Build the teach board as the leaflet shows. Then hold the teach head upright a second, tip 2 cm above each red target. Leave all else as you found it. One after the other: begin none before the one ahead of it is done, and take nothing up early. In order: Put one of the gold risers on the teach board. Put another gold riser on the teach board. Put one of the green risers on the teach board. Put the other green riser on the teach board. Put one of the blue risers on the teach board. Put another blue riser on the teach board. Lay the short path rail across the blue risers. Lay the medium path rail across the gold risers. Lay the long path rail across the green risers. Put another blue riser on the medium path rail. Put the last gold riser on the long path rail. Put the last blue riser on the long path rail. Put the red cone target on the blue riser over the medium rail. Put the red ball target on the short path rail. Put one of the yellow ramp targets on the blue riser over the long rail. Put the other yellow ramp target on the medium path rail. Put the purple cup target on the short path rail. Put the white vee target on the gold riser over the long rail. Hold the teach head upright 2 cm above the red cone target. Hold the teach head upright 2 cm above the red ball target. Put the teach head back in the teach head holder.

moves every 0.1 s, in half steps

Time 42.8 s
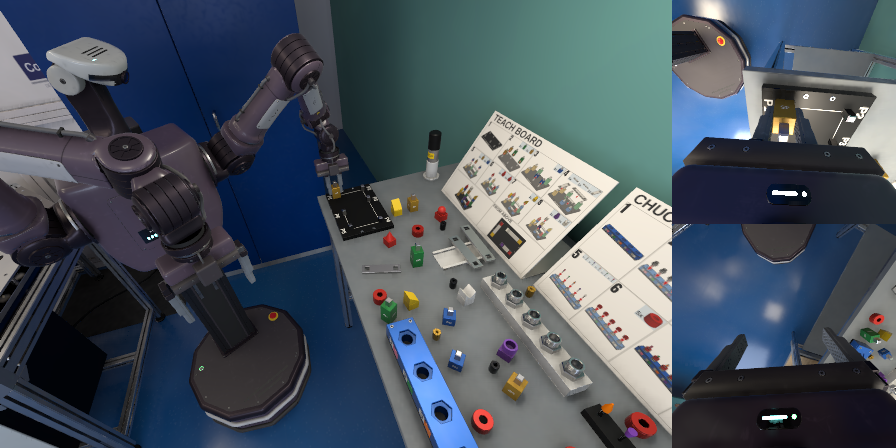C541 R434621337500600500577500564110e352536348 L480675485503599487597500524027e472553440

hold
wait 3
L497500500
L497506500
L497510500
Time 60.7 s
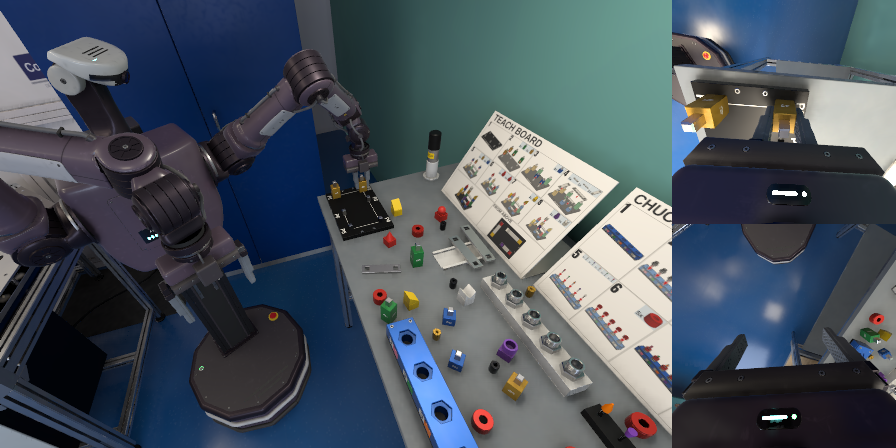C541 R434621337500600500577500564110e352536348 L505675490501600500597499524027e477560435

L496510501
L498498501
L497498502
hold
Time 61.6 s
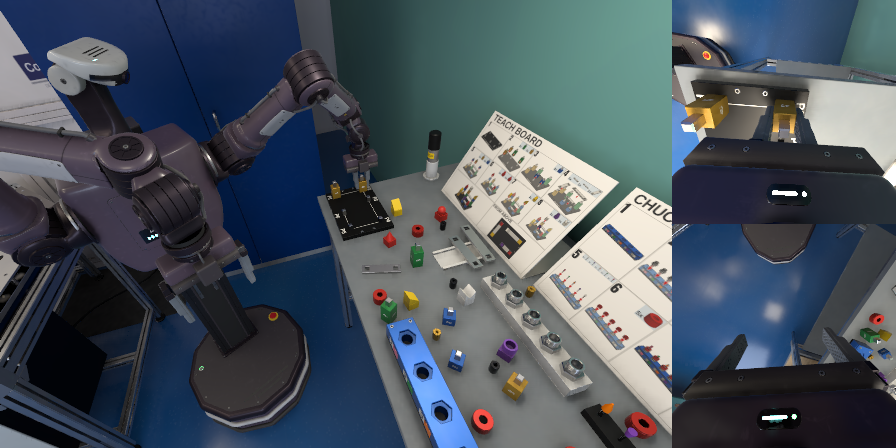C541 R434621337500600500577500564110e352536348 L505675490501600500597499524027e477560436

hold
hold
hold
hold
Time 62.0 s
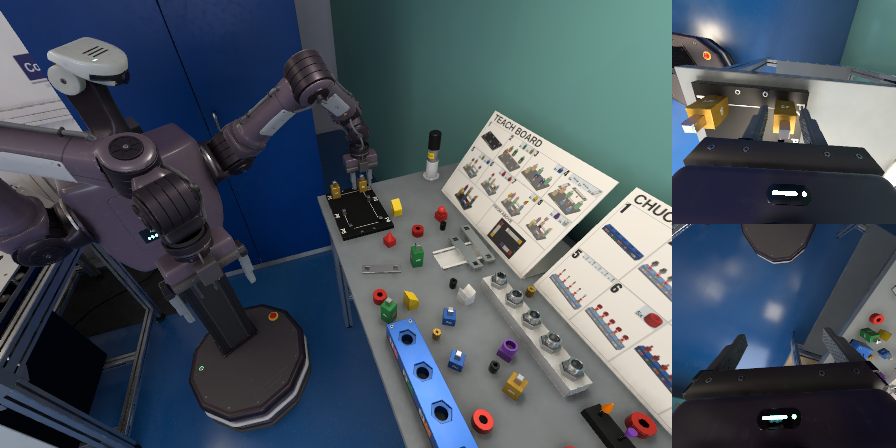C541 R434621337500600500577500564110e352536349 L504675491501600500597499525046e477560436

hold
hold
hold
L496490498
L496478498
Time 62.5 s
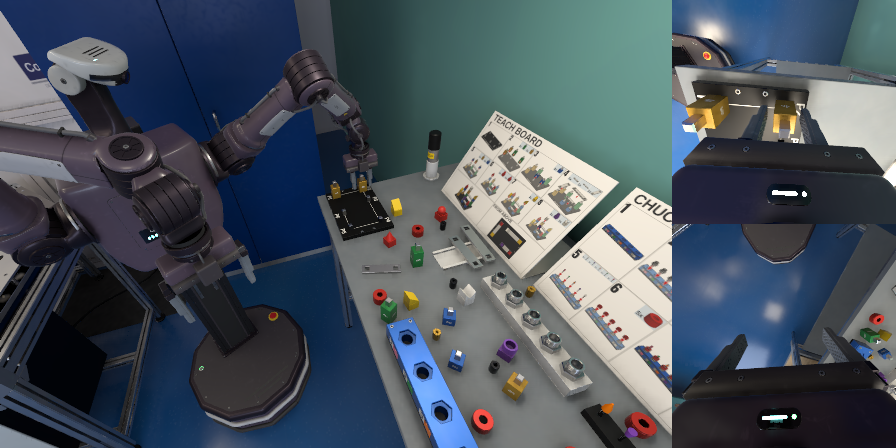C541 R434621337500600500577500564110e352536348 L504674491501600500597499525046e476560435

L496460498
L496446498
L498432497
L500428490
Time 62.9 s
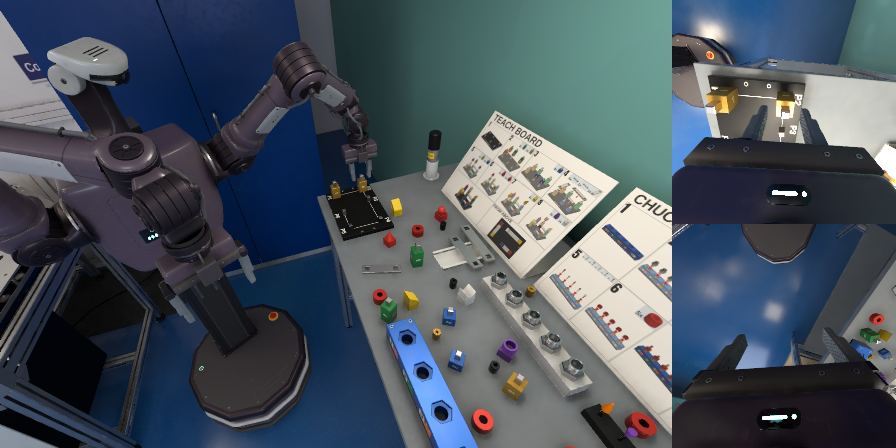C541 R434621337500600500577500564110e352536348 L504663490501600500597499525046e472555432

L513444460498502501500
L524466429500504503500
L529484413500504500500
L530496407500504500500
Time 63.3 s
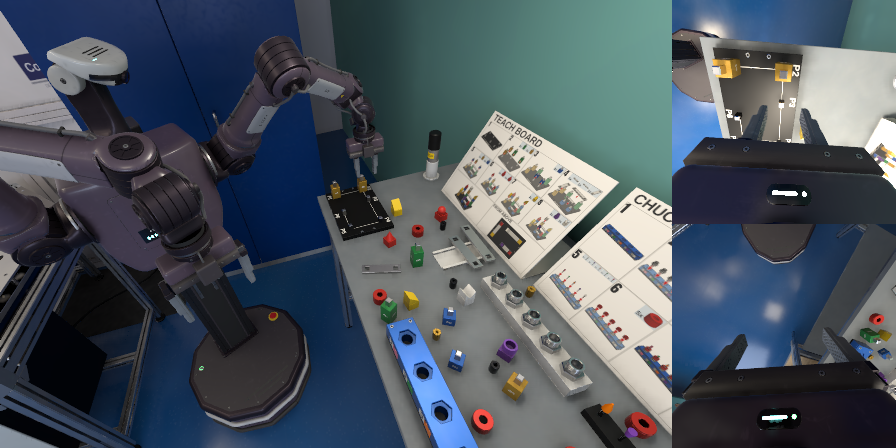C541 R434621337500600500577500564110e352536349 L509655477500600500597500522046e465550423

L529498408500504500500
L529496408500504500500
L530498410499504498500
L531498409499504498500
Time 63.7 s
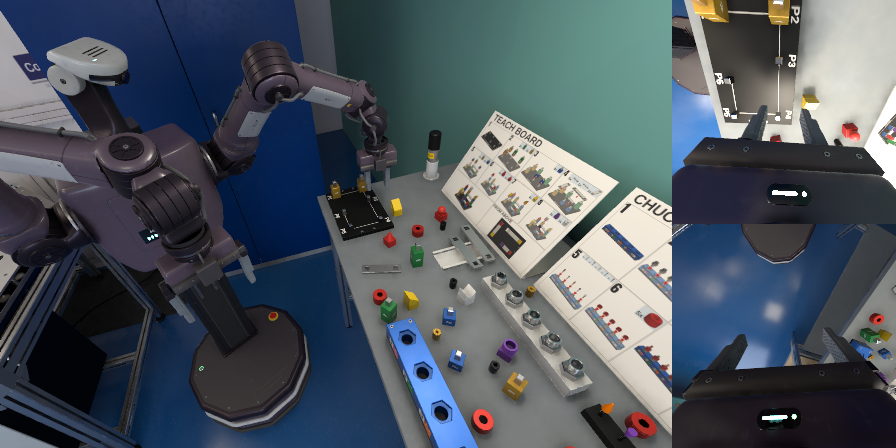C541 R434621337500600500577500564110e352536349 L517655456500600501598500519046e460550415

L530498407498504501500
L529498406498504501500
L526496405499504498500
L528494404499504498500
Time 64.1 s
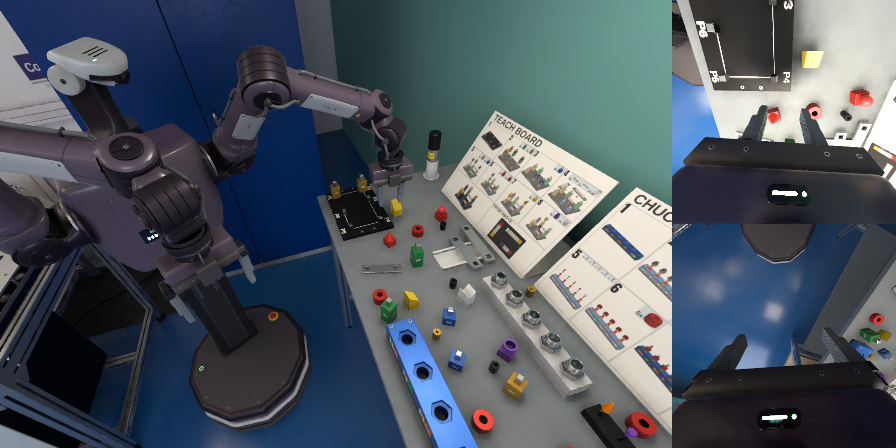C541 R434621337500600500577500564110e352536349 L523655438499600500599500517046e457551410

L526496405500504500500
L527496407500506500500
L529496408
L528500411499504498500
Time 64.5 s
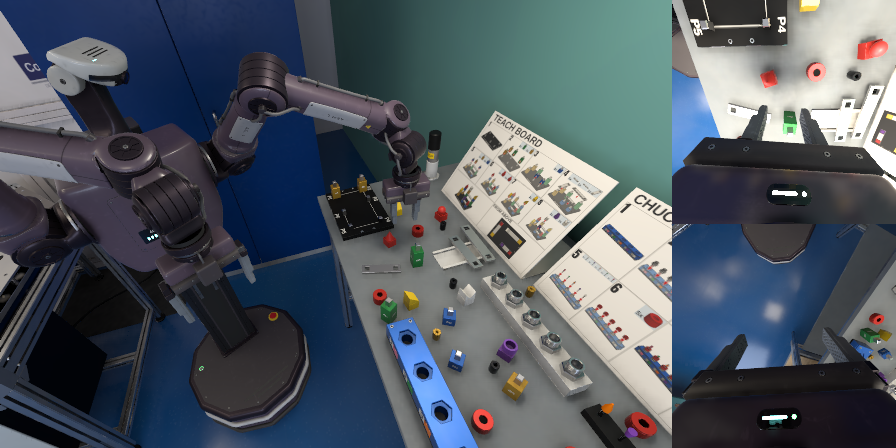C541 R434621337500600500577500564110e352536349 L530654416500600501599500513046e458553408

L524522422499504498500
L519544438
L509552466
L502550489
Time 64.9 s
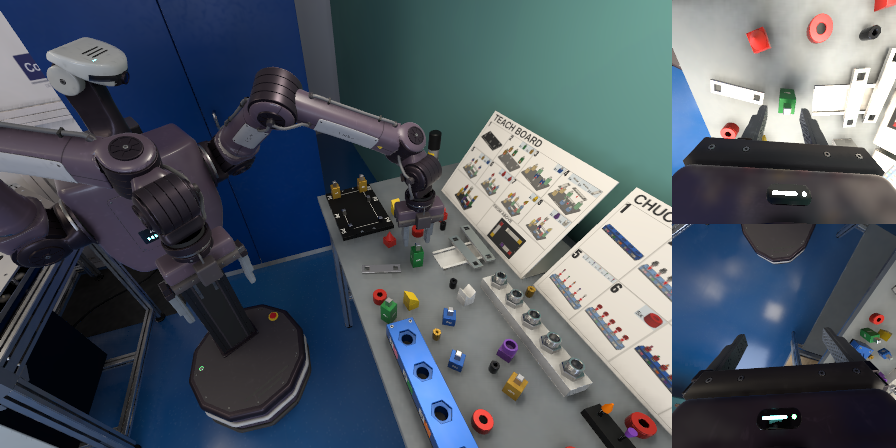C541 R434621336500600500577500564110e352536349 L535662400500600500599500512046e463560405

L497546500
L497542502
L498538504
L500536503
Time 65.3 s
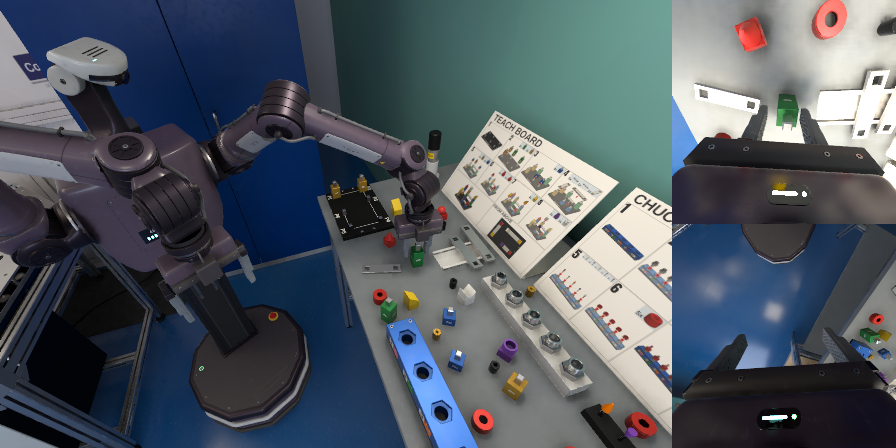C541 R434621337500600500577500564110e352536349 L535672401500600500599500511046e466565403

L498526501
L497516500
L496506501500502500500
hold
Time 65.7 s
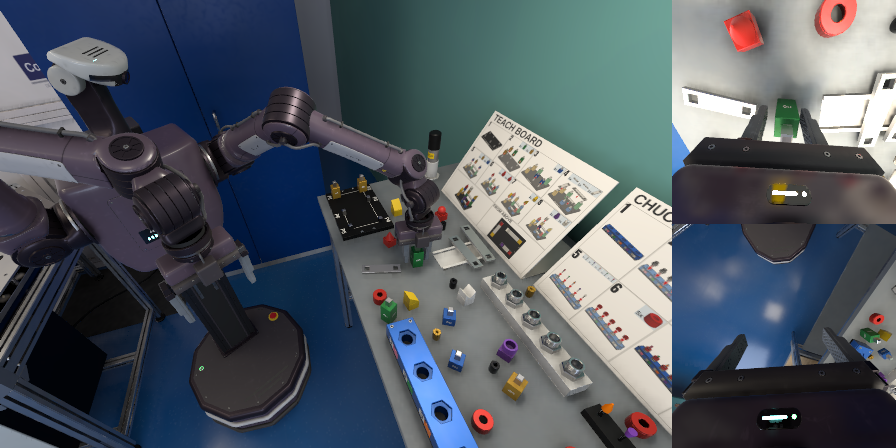C541 R434621337500600500577500564110e352536349 L536677401500600500599500511046e468567403

hold
L497496500500500500460
L497498500500500500460
L497498500500500500460
hold
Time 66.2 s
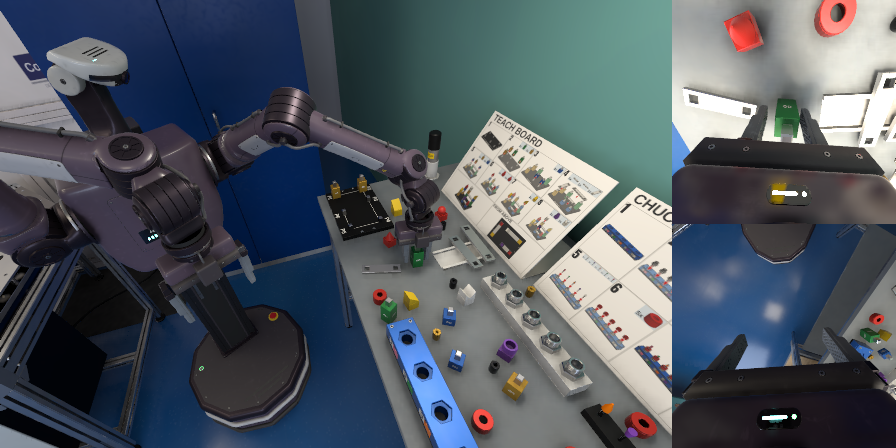C541 R434621337500600500577500564110e352536349 L536677400500600500599500511042e468568403

hold
L496498501499500498465
hold
hold
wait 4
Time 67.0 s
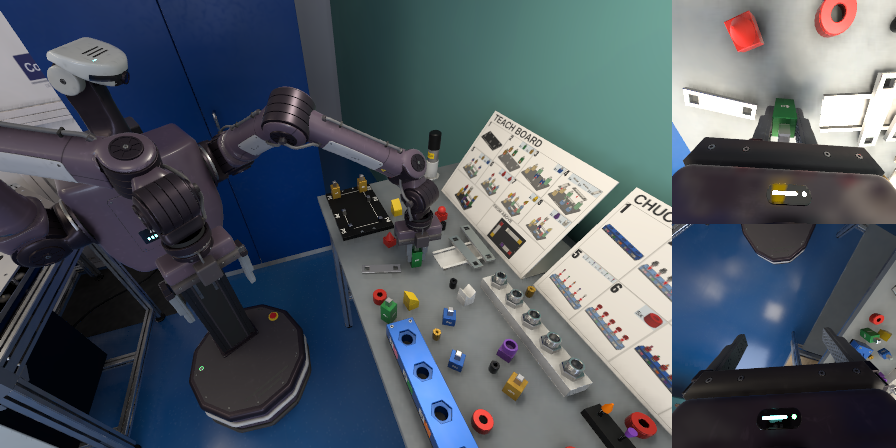C541 R434621337500600500577500564110e352536349 L536677400500600500599500511027e467567403

L498488501
L497476502
L497460502
L497446502
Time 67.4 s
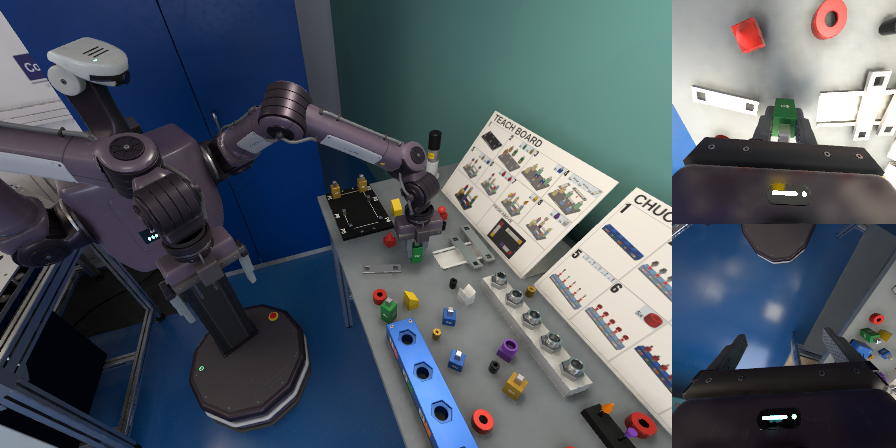C541 R434621337500600500577500564110e352536349 L536671401500600500599500511027e466565404

L497434502
L494430509
L480446537501498502500
L468468567501496502500
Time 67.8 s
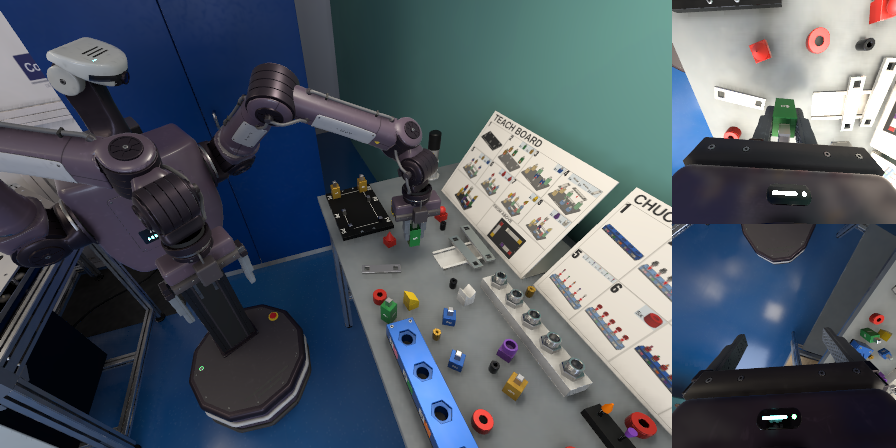C541 R434621337500600500577500564110e352536349 L534660405500600500599500511027e461557406

L465486584500494500500
L466496591500494500500
L464500592
L464498592500496500500
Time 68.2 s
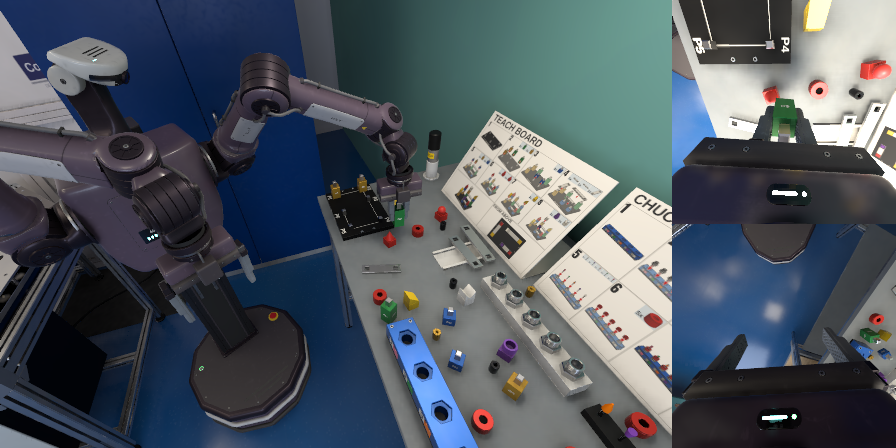C541 R434621337500600500577500564110e352536349 L527658424500600500599500515027e459553408

L463496590500494500500
L462496589503494500500
L463498588503494500500
L463498588
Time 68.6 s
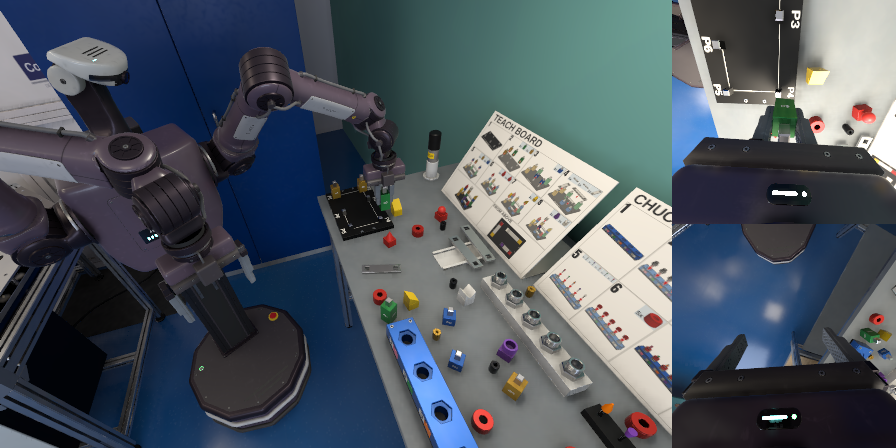C541 R434621337500600500577500564110e352536349 L518658446500600500598500520027e459552411

L465496589500496500500
L467496590500494500500
L466498588500494500500
L467502582
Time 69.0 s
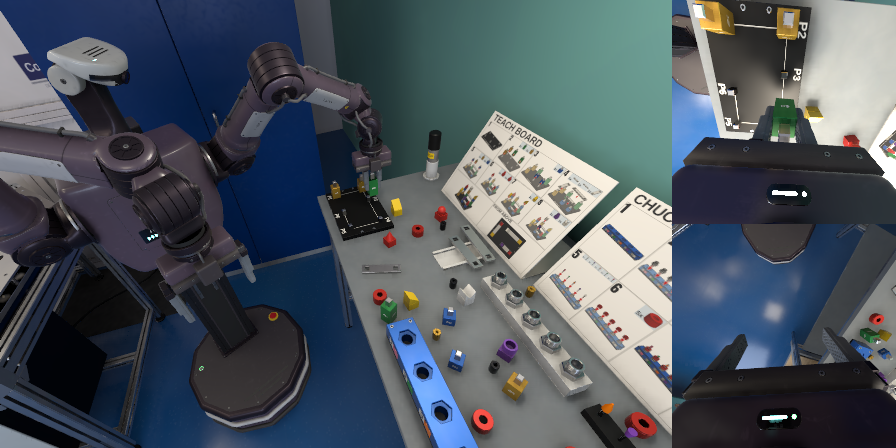C541 R434621337500600500577500564110e352536349 L511658466500600500597500523027e463551417

L476516561502496499500
L485530536
L492528519
L498518507
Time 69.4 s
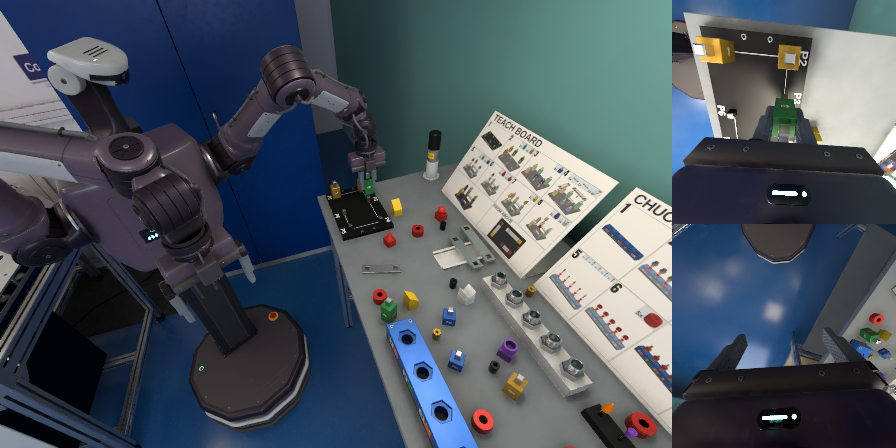C541 R434621337500600500577500564110e352536348 L509664473500600500597500525027e468554421

hold
L497500500
L496498501500500500500
hold
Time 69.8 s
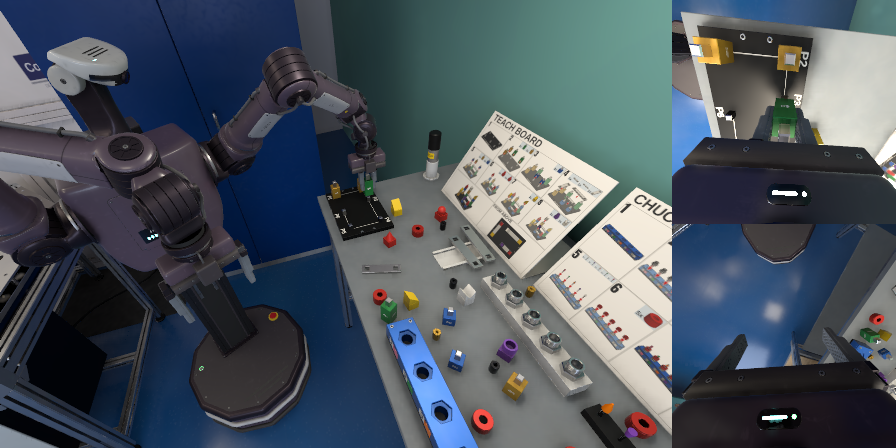C541 R434621337500600500577500564110e352536348 L509665473500600501597500525027e469555422

hold
L497500500
L496506501
L497508502
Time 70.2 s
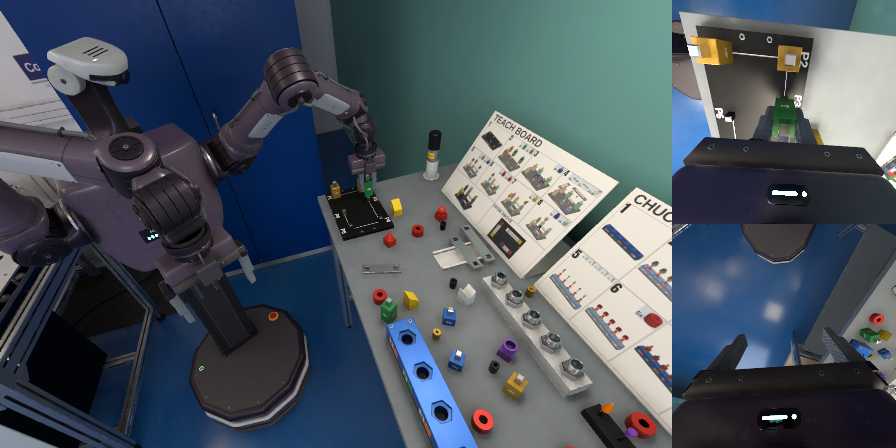C541 R434621337500600500577500564110e352536349 L509666473500600501597500525027e469555422

L497508502
L497508502
L497508500
L497506500
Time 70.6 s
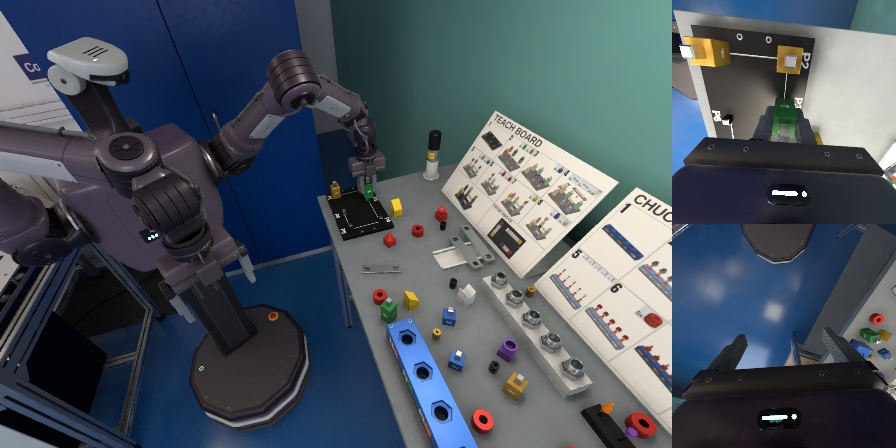C541 R434621337500600500577500564110e352536349 L509668474500600500597500525027e470556422

L497506500
L497506500
L498506501
L498506501
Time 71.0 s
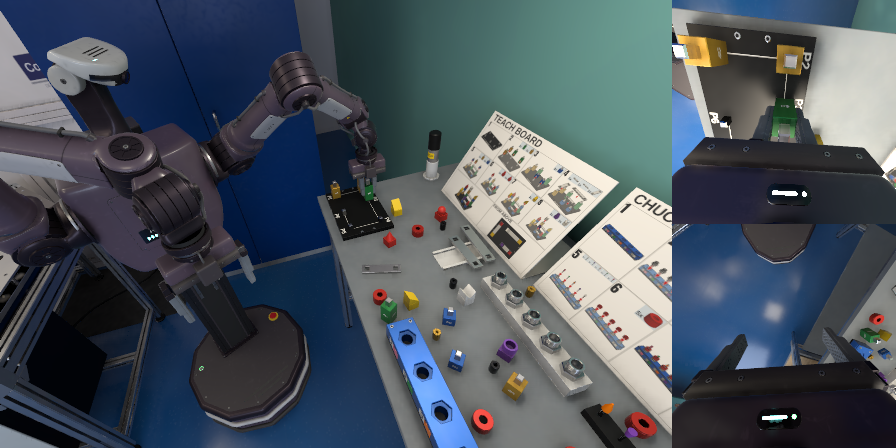C541 R434621337500600500577500564110e352536349 L509671474500600500597500525027e471557423

L498506501
L498506501
L498506501
L498506501
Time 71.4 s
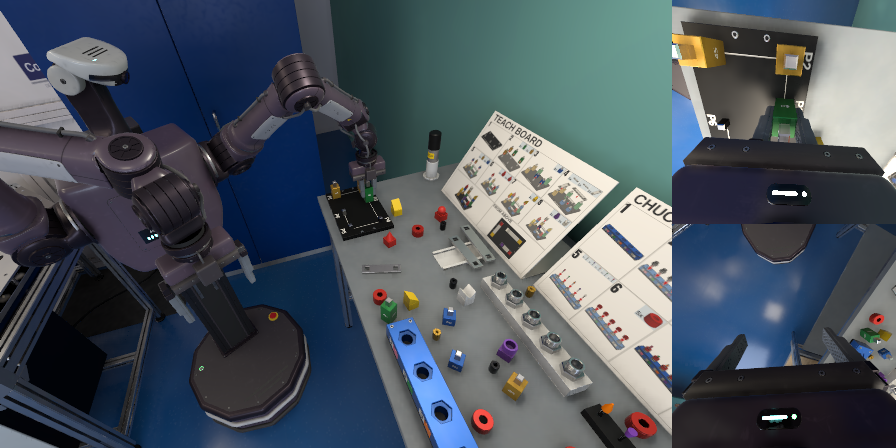C541 R434621337500600500577500564110e352536349 L509673474500600500597500525027e472558423

L498506501
L498506501
L500508503
L500510503
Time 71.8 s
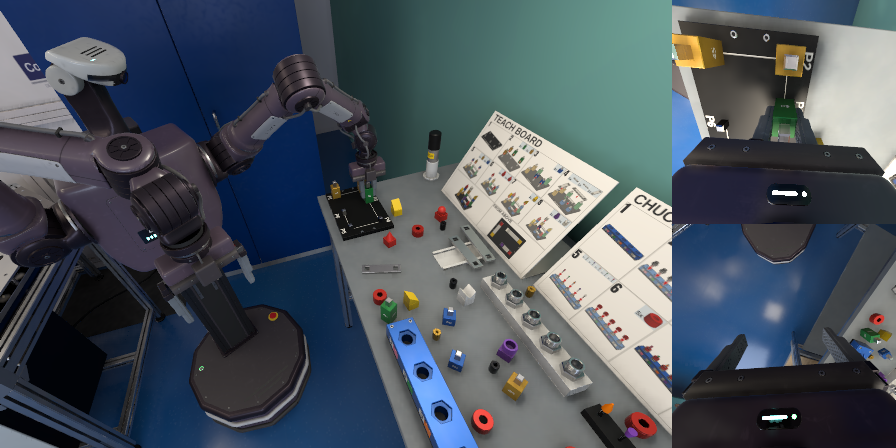C541 R433621336500600500577500564110e352536349 L509673474500600500597500525027e473559424

L498498501
hold
hold
hold
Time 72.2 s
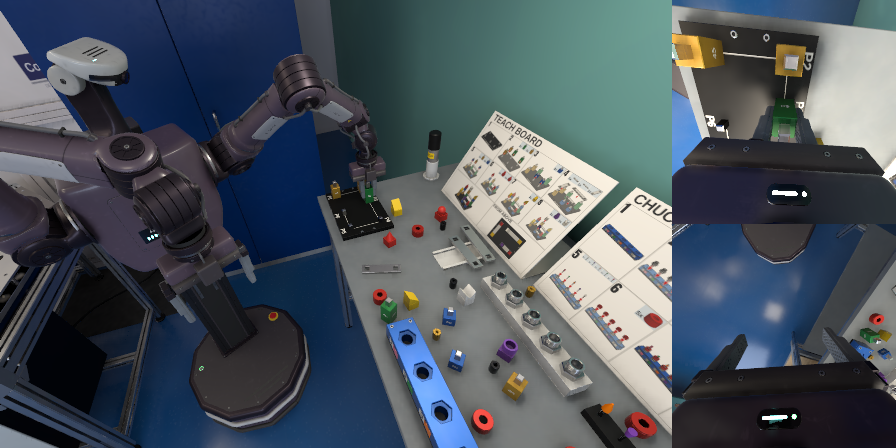C541 R434621337500600500577500564110e352536349 L509673474500600500597500525027e473559423

hold
hold
L498500501500500500516
hold
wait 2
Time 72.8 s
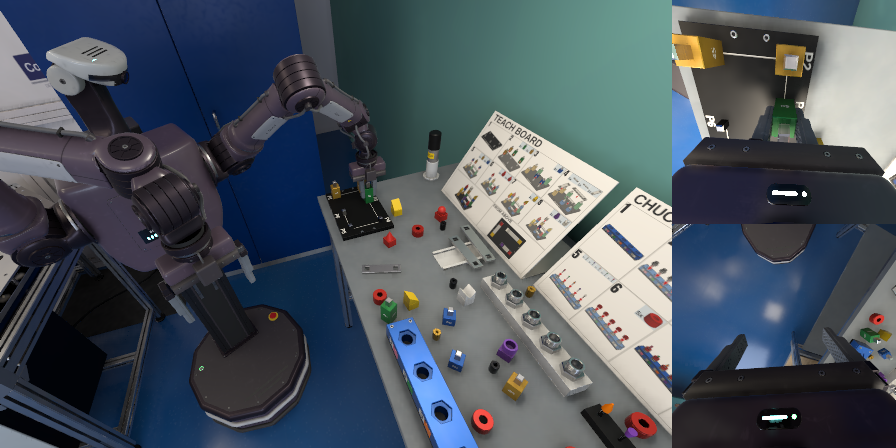C541 R434621337500600500577500564110e352536349 L509673474500600500597500525036e473559423

hold
hold
hold
hold
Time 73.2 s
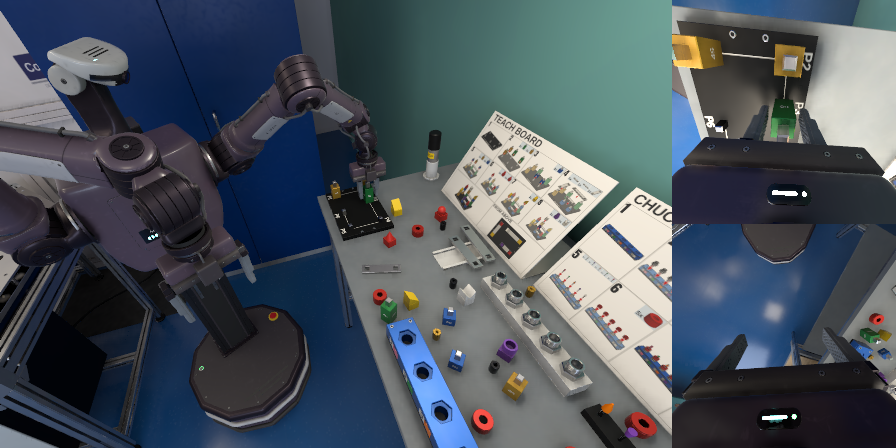C541 R434621337500600500577500564110e352536349 L509673474500600500597500525043e473559423

hold
hold
L497488500
L497476500
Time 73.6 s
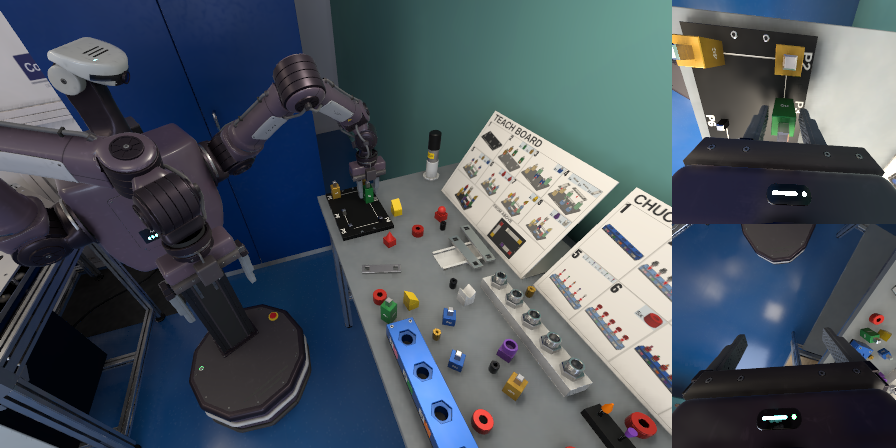C541 R434621337500600500577500564110e352536349 L509673474499600500597500525043e473559423

L497460500502500499500
L498446501
L498434501
L498432497500502500500
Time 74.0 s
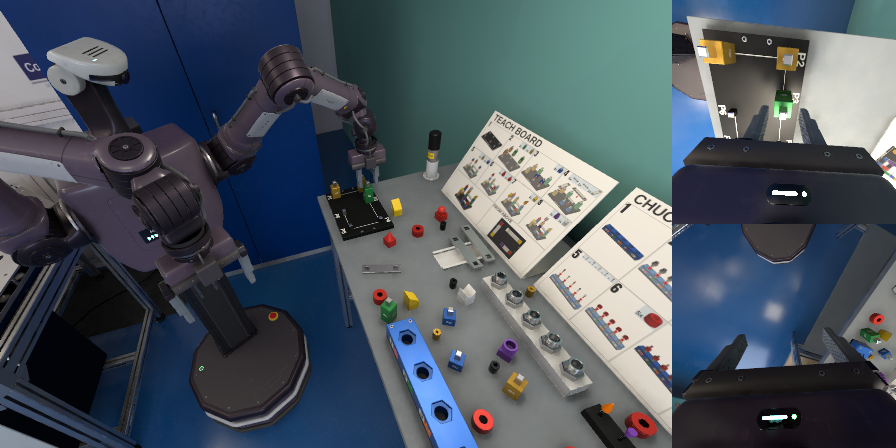C541 R434621337500600500577500564110e352536349 L509660473500600501597500524043e467554421

L497444482500512500500
L496460465500522500500
L495480454500530500500
L497494447498532501500
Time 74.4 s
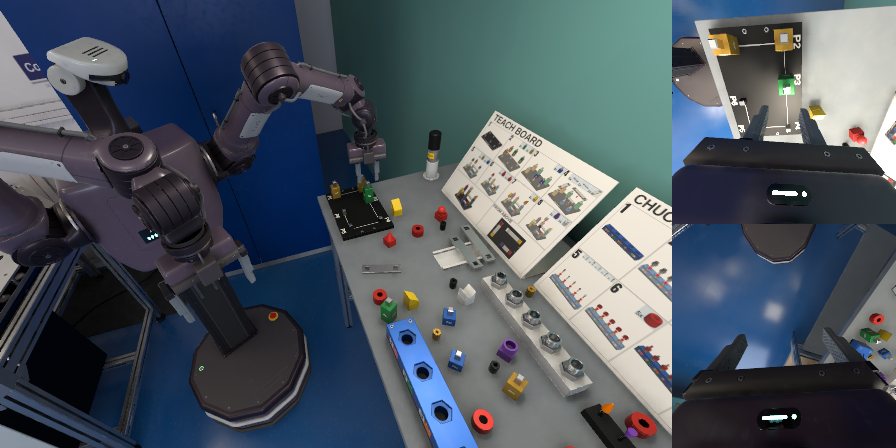C541 R434621337500600500577500564110e352536349 L509653465500600501600500506043e461551415

L500498447498534501500
L499496448500534500500
L497496447499534498500
L497496447499534498500
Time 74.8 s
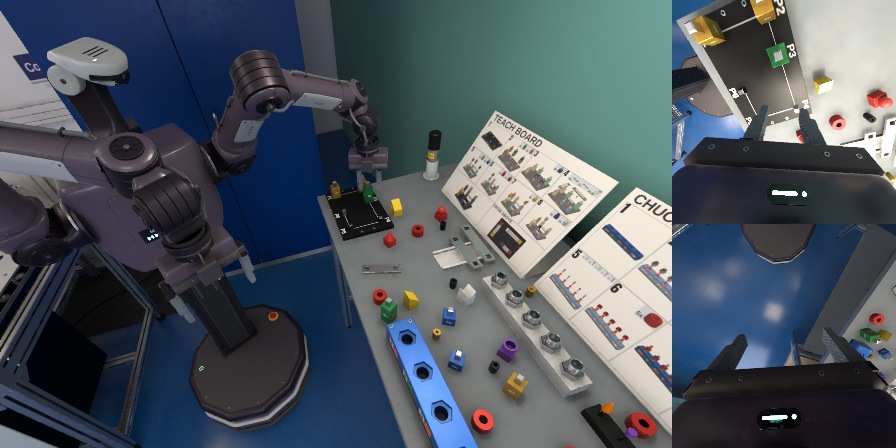C541 R434621337500600500577500564110e352536349 L510652454501600501598499480043e456552408

L497498447500534500500
L497498447500534500504
L500498447500534500500
L500500447500534500500
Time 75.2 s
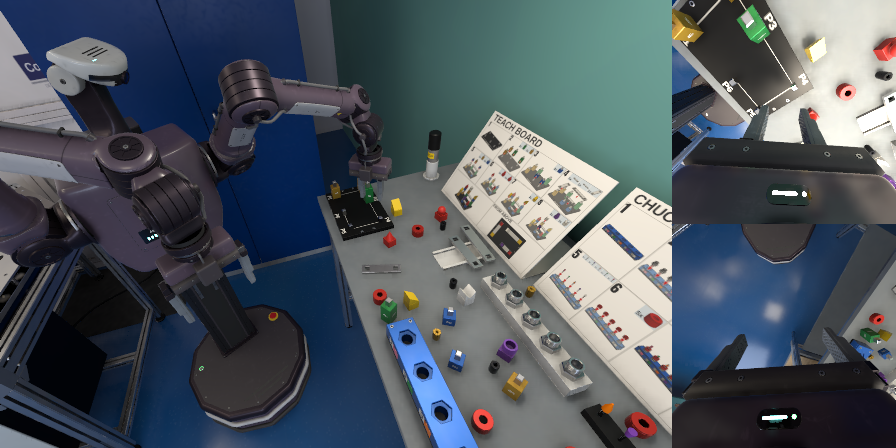C541 R434621337500600500577500564110e352536349 L510652442500600501589500455047e452553401

L499498446500534500500
L499498446497534500497
L498498444497534500500
L496498445500534500500
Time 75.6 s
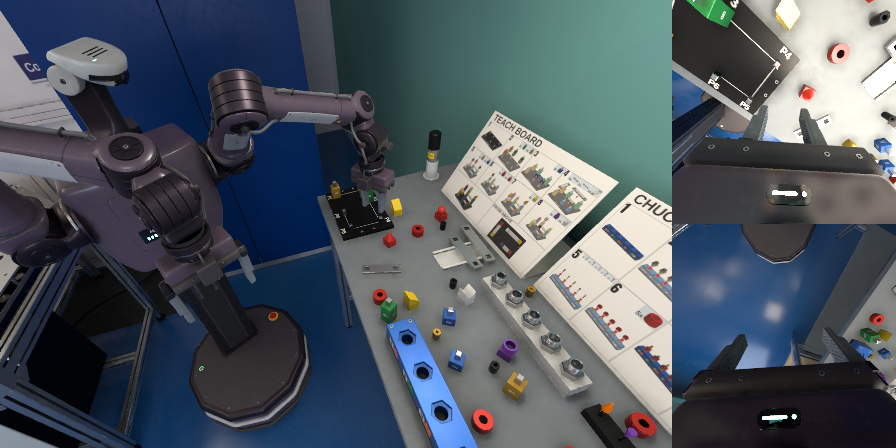C541 R434621337500600500577500564110e352536349 L510652429501600500575500433044e448555396

L497496447500534500500
L499496448500534500500
L499496448500534500500e486504488
L499498448500534500500
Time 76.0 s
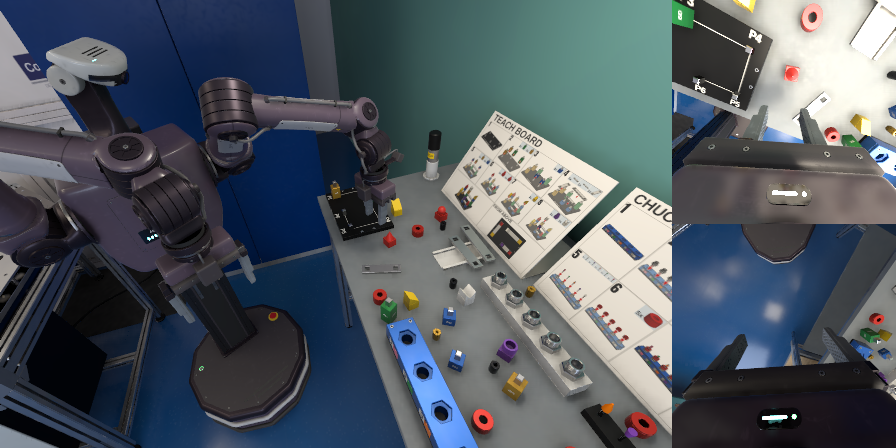C541 R434621337500600500577500564110e352536349 L511652419500600500557500418044e444557392

L497498450499534498500
L497500447497534500500
L496498445498534501500
L497498447500534500500
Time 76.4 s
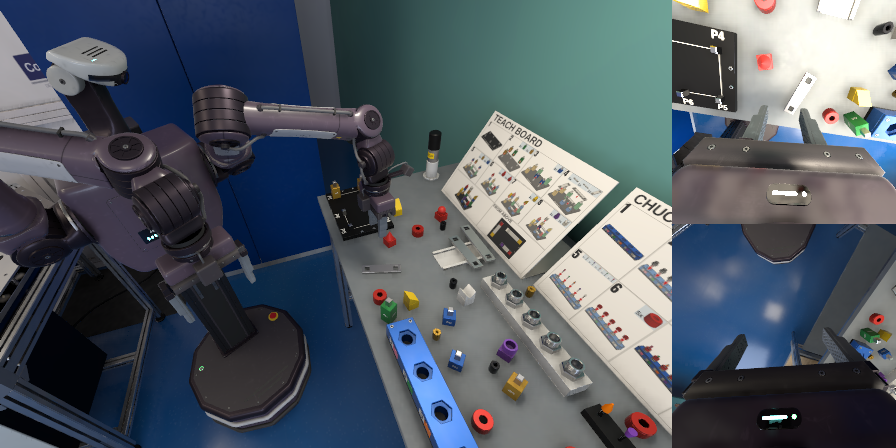C541 R434621337500600500577500564110e352536349 L511652406500600500531500405044e441558389

L497500447500534500500
L499500448500534500500
L499498448499534498500e497500500
L496498448499534498500e498490507
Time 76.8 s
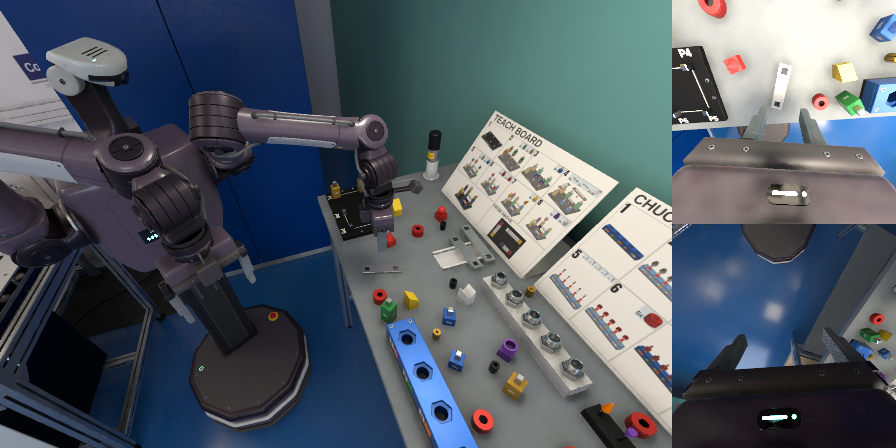C541 R434621337500600500577500564110e352536349 L511653394500600500505500400044e439560387

L496496448500534500500e502488509
L497496447500534500500e506492508
L500498447499534498500
L500498447499534498504
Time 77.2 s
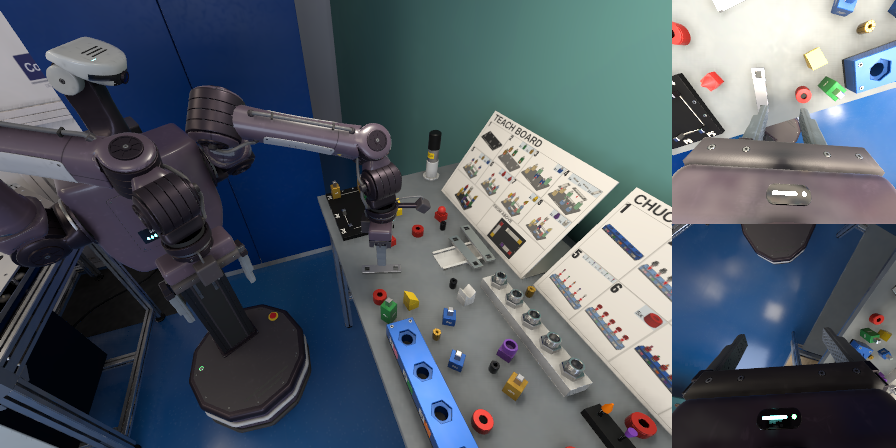C541 R434621337500600500577500564110e352536349 L511652382500600500478500402044e438558388

L500498447500534500500
L499498448500534500500
L497500447500534500500
L496500445500534500504
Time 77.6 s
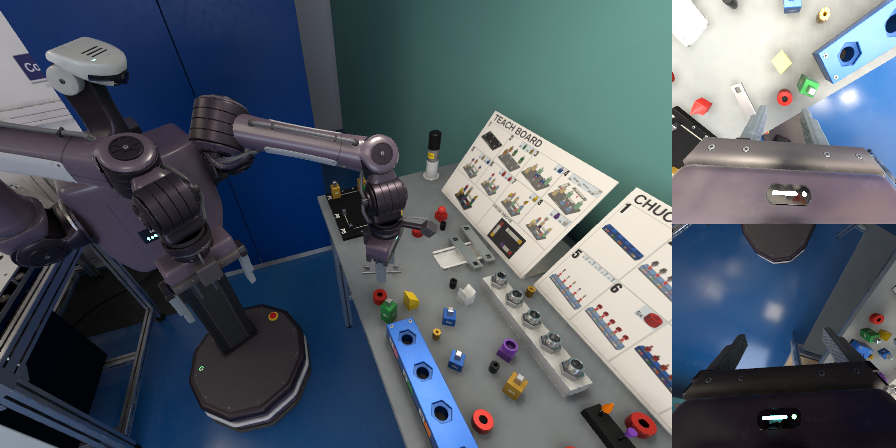C541 R434621337500600500577500564110e352536349 L512652371500600500456500410048e439561386

L497500450498534501497
L500506453498532501500
L497526460499526498500
L496546471499518498500
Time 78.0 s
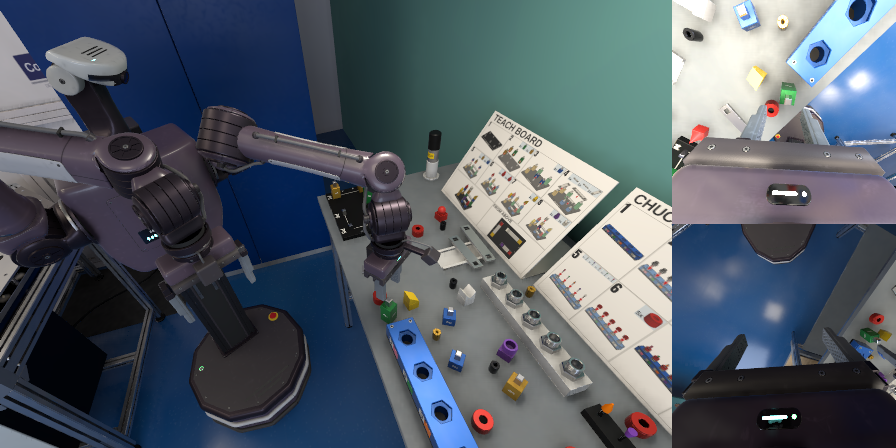C541 R434621337500600500577500564110e352536349 L512657360500600500435500424047e442565384

L495552484500510500500
L498550497
L498546501
L497542502
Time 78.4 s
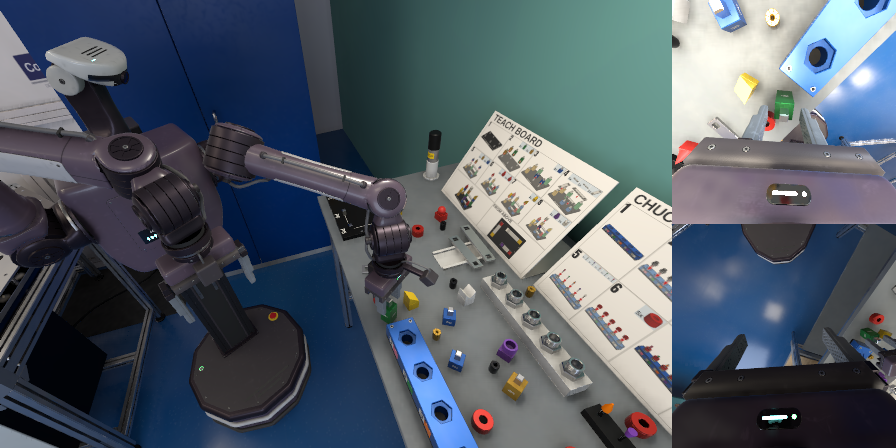C541 R434621337500600500577500564110e352536349 L512668358499600500433500426045e443572382

L497540502
L498538501
L498526501
L498514501
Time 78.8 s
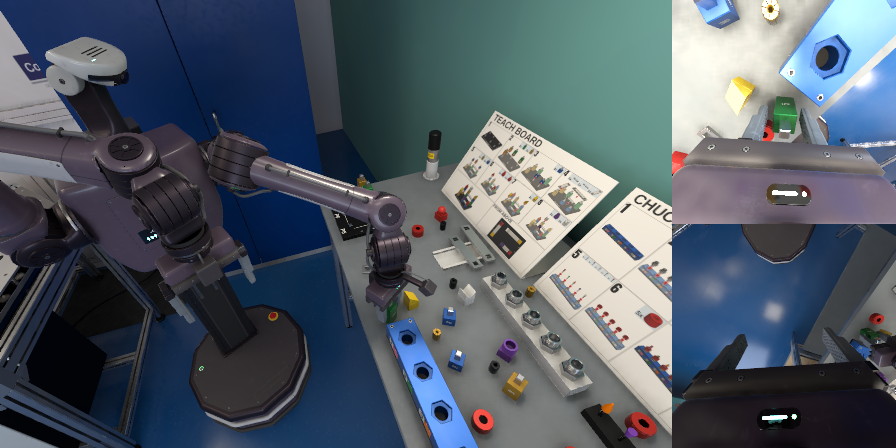C541 R434621337500600500577500564110e352536349 L512675359499600500433500426045e445576380

hold
hold
L497498502499500498460
L498498501500500500460
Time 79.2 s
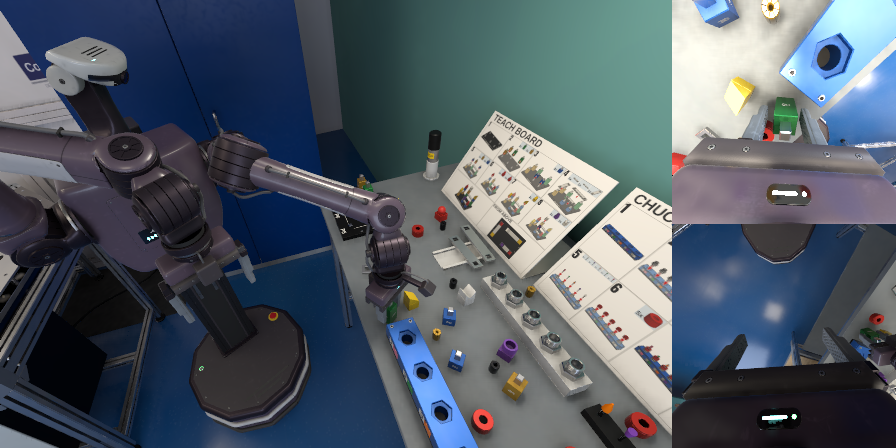C541 R434621337500600500577500564110e352536349 L512676359500600500433500426045e444577380

L497498500500500500460
L497498500500500500460
hold
hold
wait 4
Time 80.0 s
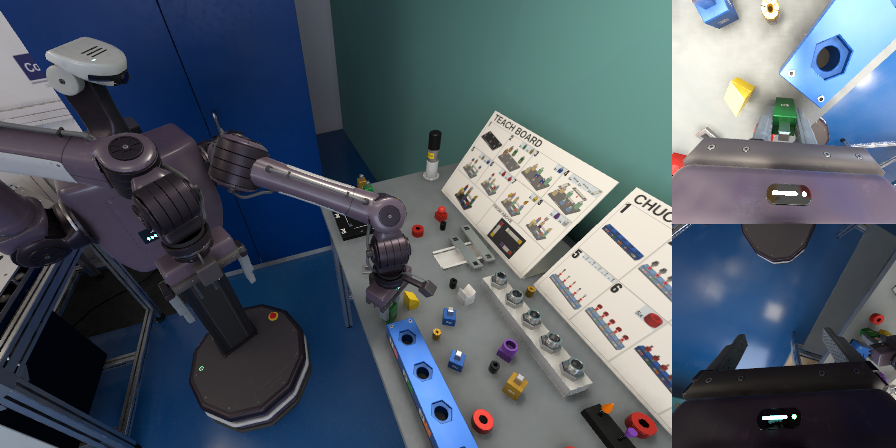C541 R434621337500600500577500564110e352536349 L512676358499600500433500426027e445577380

L497490502
L496478501
L497460500e501478512
L496446501
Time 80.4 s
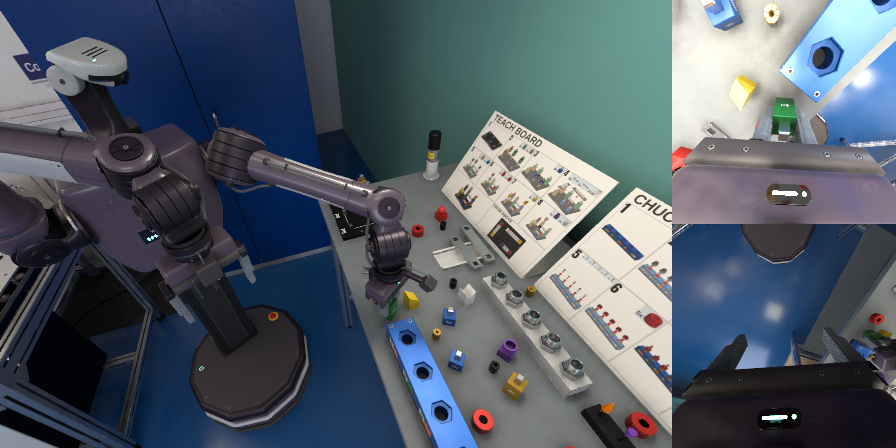C541 R434621337500600500577500564110e352536349 L512670358500600500433500426027e444574381

L497436502
L500436510500502500500
L502448539500508500500
L501466572500514500500
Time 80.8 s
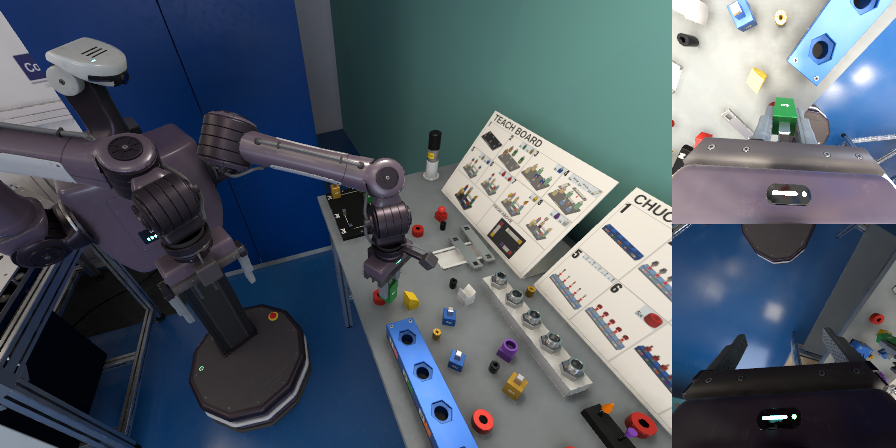C541 R434621336500600500577500564110e352536349 L512659362500600500431500428027e442567384

L501484592500518500500
L501494597501518502500
L501496594503518500500
L501496594502518499500
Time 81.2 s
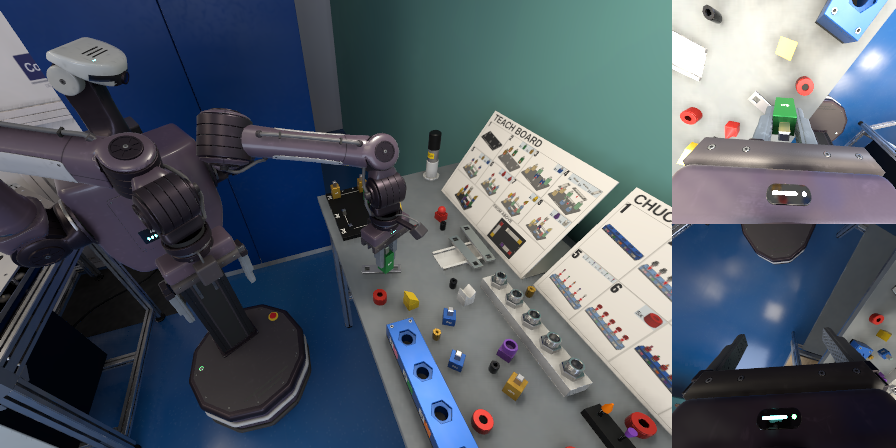C541 R434621337500600500577500564110e352536349 L513657385500600500420500439027e441566384

L502498596500518500500e516488515
L502498599500518500500e525480524
L501496597501520502500
L499496596503520500500
